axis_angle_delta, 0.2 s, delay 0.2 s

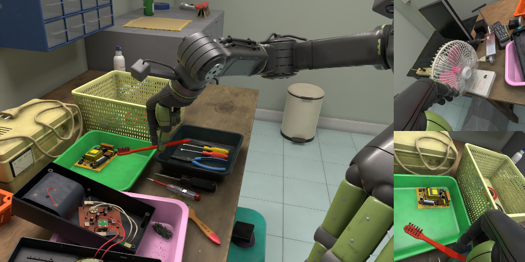R 461 -503 85, 14 10 -99, 0 -100 -10, 1, tips 15 34 124, 16 56 126, 6 45 63, -10 42 56, -22 42 51. L 510 -37 244, 0 0 -100, -100 0 0, 96, tips 15 12 123, 21 -106 124, 4 -106 125, -13 -107 122, -28 -104 102. Camera 715 37 437, -48 -74 -47, -85 53 4

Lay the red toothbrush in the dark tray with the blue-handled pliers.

right position: -9.3 -1.8 -1.2; rotation: -0.51 0.45 0.73 9.3; gripper: 0.0; thumb: 0.2 1.1 -0.3; index: 0.2 -1.2 -0.4; middle: 0.0 0.0 0.0; ring: 0.0 0.1 0.0; little: 0.0 0.0 0.0
left position: 0.0 0.0 0.0; rotation: -0.05 -1.00 -0.01 0.1
